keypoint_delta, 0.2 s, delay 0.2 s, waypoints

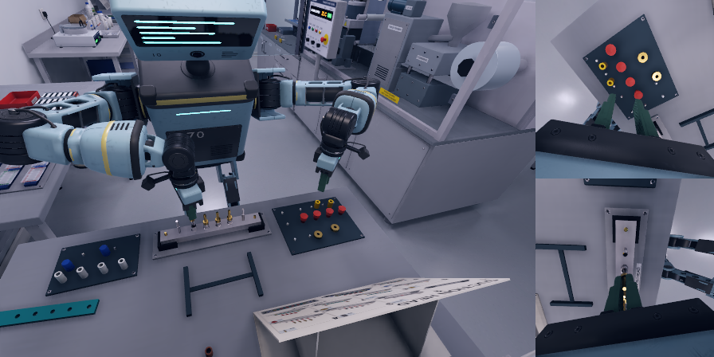R -187 547 496, 0 100 0, -54 0 84, 7. L 203 505 604, 0 100 0, -46 0 -89, 32. Base. Camera 657, 4 63 77, 100 -6 0

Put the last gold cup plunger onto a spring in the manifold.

R500507499497500507504500496 L500500500 B499500500
